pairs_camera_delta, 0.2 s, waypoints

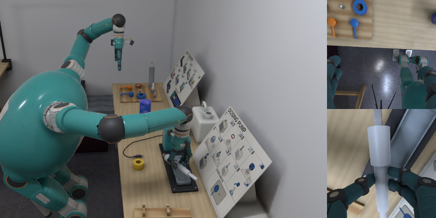R 62 228 1392, -6 88 47, 78 -26 58, 16, tips 0 -17 144, 12 16 146, -12 16 146. L -248 -254 1886, -6 88 46, 17 47 -87, 126, tips 0 75 145, 12 -74 147, -12 -74 147. Base. Camera 938, 6 -88 -46

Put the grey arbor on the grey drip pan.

R: position x=+7 y=-10 z=+20 rotation rx=-0.1 ry=+8.3 rz=+4.1 grip=-15 thumb thumb_x=+0 thumb_y=+24 thumb_z=-12 index index_x=+0 index_y=-19 index_z=-8 middle middle_x=+0 middle_y=-19 middle_z=-8 | L: position x=+0 y=+0 z=+0 | base forward=+0 left=+0 turn_left=+0.0
